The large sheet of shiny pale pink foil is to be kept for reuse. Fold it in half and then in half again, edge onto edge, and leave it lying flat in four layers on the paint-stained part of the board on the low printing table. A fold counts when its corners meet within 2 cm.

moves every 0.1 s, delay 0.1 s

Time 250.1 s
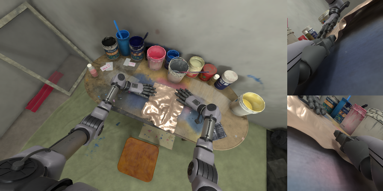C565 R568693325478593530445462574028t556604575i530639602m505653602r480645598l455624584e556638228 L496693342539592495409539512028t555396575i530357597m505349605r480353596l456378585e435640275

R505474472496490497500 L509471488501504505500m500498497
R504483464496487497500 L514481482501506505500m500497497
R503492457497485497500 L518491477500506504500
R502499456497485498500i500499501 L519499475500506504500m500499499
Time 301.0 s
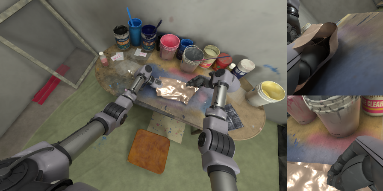C565 R569659345424565495529540587000t516540625i521551626m505549627r488543556l472540551e560610254 L532684339537592487414539532030t556396574i530357597m505346602r480355597l455377584e465625286

R498514504504500499500 Lm499508508
R500513506504500499500 Lm499507507
R501511508503500499500 Lm499507507
R501507507 Lt501500499m499507507
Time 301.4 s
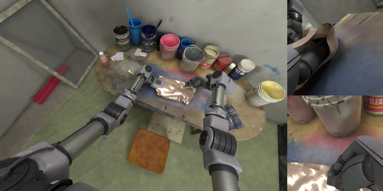C565 R569665348425566498529535589000t516540625i521551626m505549627r488543556l472540551e561607256 L532684339537592487414539532029t555396574i530357597m505346602r480355597l455377584e465625286

Li499504505m499508507
Lm499508508
Lm499507508
Lt502501501i499504504m499507508
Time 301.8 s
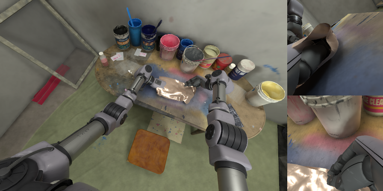C565 R569666349425566499529534589000t516540625i521551626m505549627r488543556l472540551e563598259 L532684339536592487414539532029t555396574i530357597m505347601r480355597l455377584e465625286

Lm499508508
Lm499508508
Lm499508508
Lt502501500m499508508
R500502500502500499500 Li499503504m499507508
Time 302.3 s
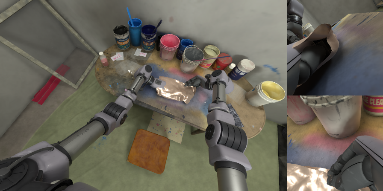C565 R569666349425566499530534589000t516540625i521551626m505549627r488543556l472540551e563598259 L532684339537592487414539532029t555396575i530357597m505347602r480356598l455377584e465625286

R500502500506500498500 Lm499507508r500500501
R499502498507500498500 Lm499508508
R498502496506500498500 Li499503503m499508508
R499503497504500499500 Li499504504m499508508
